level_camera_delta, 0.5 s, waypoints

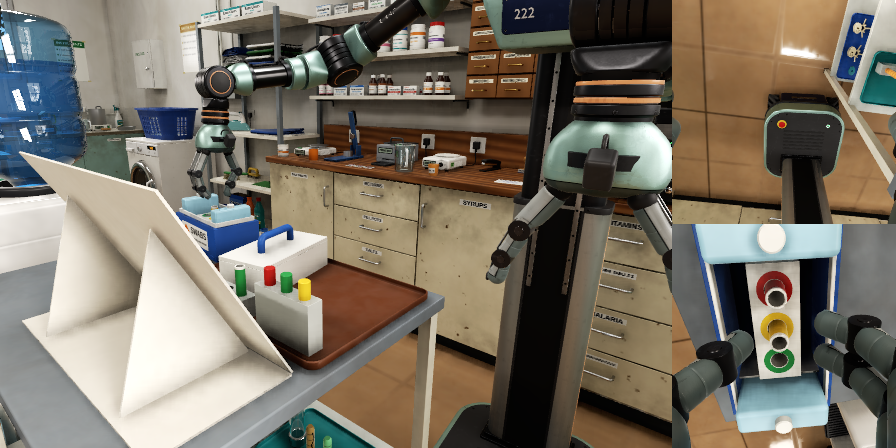R -273 201 964, -5 100 -6, -74 -7 -67, 37, tips 0 -28 146, 12 26 146, -12 26 147. L 222 162 355, 0 100 0, -80 0 60, 126, tips 0 75 145, 12 -74 147, -12 -74 147. Base. Camera 1201, 0 28 96, 100 0 0

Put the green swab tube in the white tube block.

R565496325502494500510t500495500i500505500m500505500 L500501499500500500500 B500500500
